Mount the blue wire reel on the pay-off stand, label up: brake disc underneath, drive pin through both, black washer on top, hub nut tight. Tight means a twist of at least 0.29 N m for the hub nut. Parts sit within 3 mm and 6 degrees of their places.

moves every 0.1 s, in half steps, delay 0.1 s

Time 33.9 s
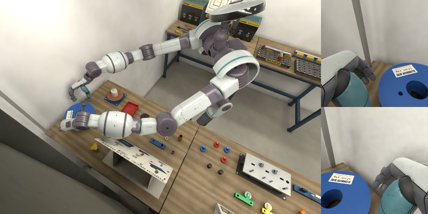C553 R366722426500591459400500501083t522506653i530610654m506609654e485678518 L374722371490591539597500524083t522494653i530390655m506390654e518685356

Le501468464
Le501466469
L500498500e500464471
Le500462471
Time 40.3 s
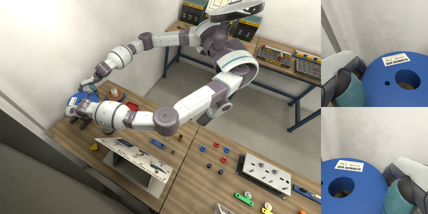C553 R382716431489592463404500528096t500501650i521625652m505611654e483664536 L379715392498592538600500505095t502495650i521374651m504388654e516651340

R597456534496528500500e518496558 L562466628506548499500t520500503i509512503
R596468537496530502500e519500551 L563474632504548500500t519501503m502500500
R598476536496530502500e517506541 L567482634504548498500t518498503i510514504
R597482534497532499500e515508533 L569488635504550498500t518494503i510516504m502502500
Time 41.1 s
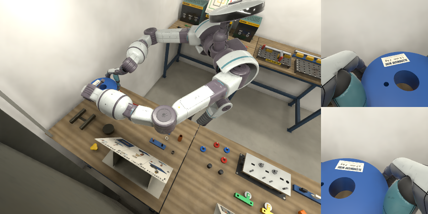C553 R420711458471592473430500572096t498502650i520626651m504612654e492667561 L399710427517592534589500455099t501498650i519372651m503386655e514653343

R545484512496516502500t523517504i509477504e504504505 L561490604505536497500t520479504i510525505m503507500
R531486505498512501500t523520504i509474504m503494500 L557494590504532498500t520478504i510527505
R515482495498504501500t523522504i509473504 L549494572504526498500t521477503m503508499
R500482487496498502500t523521504i509474504 L540494557t521476503i510529505
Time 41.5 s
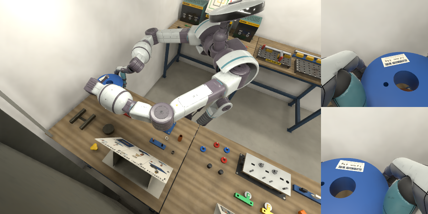C553 R431711466467592478443499582096t498503650i520627651m503612654e494669565 L405709439523592530581499441098t500497650i519372651m503386655e511655348

Rt522520504 L534496544t521474503m503509500
R485482476 Lt521475503m503509500
Lt521476503i510528505
R485484478t523519504i510475504 L532496540t521477503
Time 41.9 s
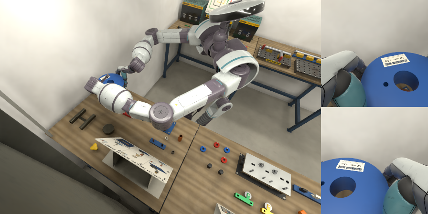C553 R432711466467592479444500583096t498503650i519627651m503612654e495670565 L405709440524592530580499440098t499497650i519372651m503386654e510655349

R490492478497494503500 L534504544506514499500t521478503m503508500
R493502481 L537514547506516499500i510527505
R495514480497496503500 L536526545505518497500t521479504e495522518
R491520480495498503500 L531532543505518497500t521480504i510526505
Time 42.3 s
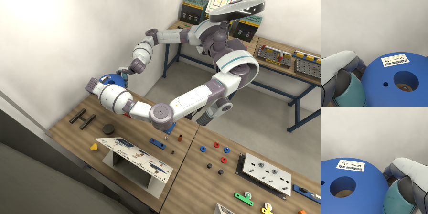C553 R433714467467592480445499584096t498503650i520627651m503612654e495671565 L406712441524592530579500439098t499497650i519372651m503386654e511656350

R489524476495500503500t522518504i510476504m503495500e497512484 L527536540504520498500t521481504m503507500
R486528475495500504500e496512482 L527540540504520498500
R486528475495500504500t522517504e495512480 L527540538504520498500
R486528475497500503500 L527542538505520497500t521478504i510527505m503508500
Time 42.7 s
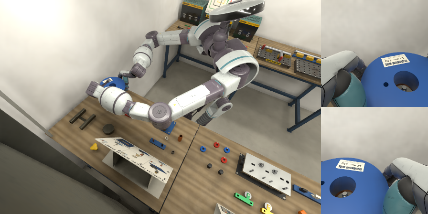C553 R435723466466592481451499587096t498503650i520627651m503612654e496676562 L406721442526592529575499434098t500497650i519372651m503386654e509661354

R485530476497500503500 L528542536505520497500t521477503i510528505
R483522477497498503500 L528534536504520498500
R484504479495496504500 L530518537t521476503i510529505m503509500
L531502534504514498500
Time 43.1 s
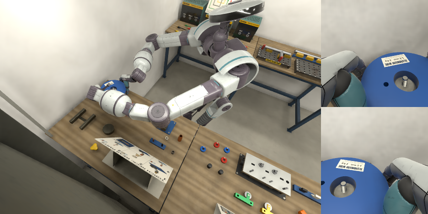C553 R435731466465592483454499589096t498503650i520627651m503612654e497680560 L405729442527592528572499431098t500496650i519372651m503385654e509666358

hold
Lt521478503i510528505
hold
R492482488t522516504i509477504 L523498525t521479504i510527505m503508500
R513482500 L503498512
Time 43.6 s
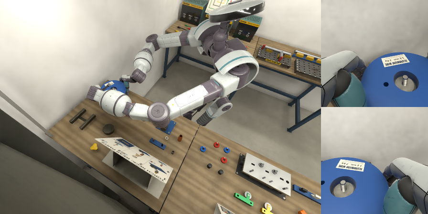C553 R435731466465592483454499589096t498503650i520627651m504612654e497681560 L405729442527592527572499431098t500496650i519372651m503385654e509666359

R530486513t520513504i506478504m502497500e512492530 L482500495t520482504i507525505m503506500
R536494521t517504504i503486504m501504501e514492535 L465502481t517494504i507516504m502498500
R526502528498488501500t511494501i503495502m500508500e521488545 L467506471502498499500t512506501i505506502m501491500
R502512537500474500500t506485499i503508500m500512500e530480565 L480512467500484500500t508517500i503491500m500486500
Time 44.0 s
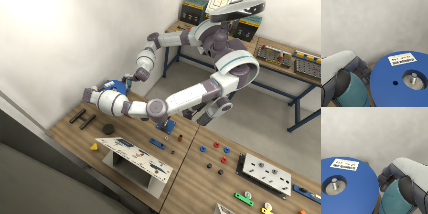C553 R441730469464591480452500588082t518509654i526612655m506612655e499680564 L400730439529591528569500428081t516490654i527388655m506389655e506667366

R480508542500460500500t502483499i504511500m500512500e538466582 L498508463500470500500t504521498i502490500m500486500
R470504540500452500500t501487499i502510500m500511500e543458588 L519504465500462500500i501490499m500490500e541494399
R467494538498450501500i501506500e543454584 L532498470501458502500t501506499e546482390
R461492536498448501500e544452576 L538492473501456502500
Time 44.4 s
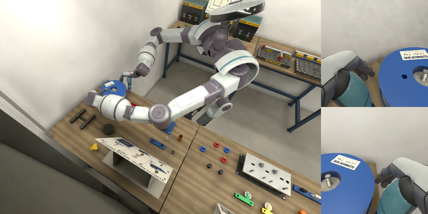C553 R437733476471592472430499571115t521490653i530626655m506626655e505675578 L401732433523591533583499444116t522511653i530375655m506374655e510667357

R456496534497448499500e542458567 L541498479500456500500
R449496528498448501500e534460555 L540496481500458500500
R447496523498448501500 L540500486500458500500e537472437
R449498519498448501500 L543500489502458499500e539500447
